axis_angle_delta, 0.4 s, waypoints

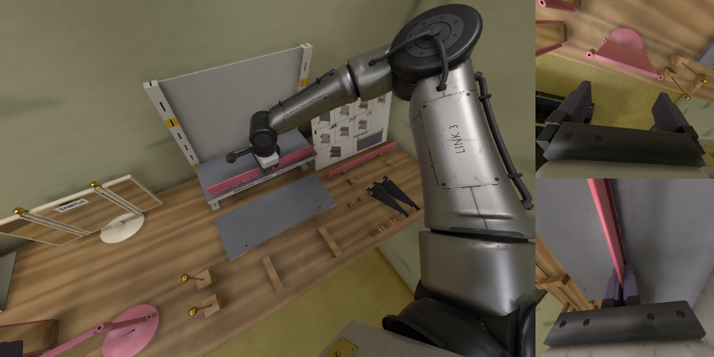R 513 -233 170, 1 -1 -100, 99 -14 1, 3. L 350 341 339, 0 0 -100, 0 -100 0, 94. Head -35 58. Camera 216 -39 669, 43 -30 -85, -57 -82 0

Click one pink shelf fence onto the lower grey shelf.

right position: 0.0 0.0 -0.4; rotation: 0.89 0.44 0.12 0.8; gripper: 0.0
left position: 0.0 0.0 0.0
head: 0.1 0.0
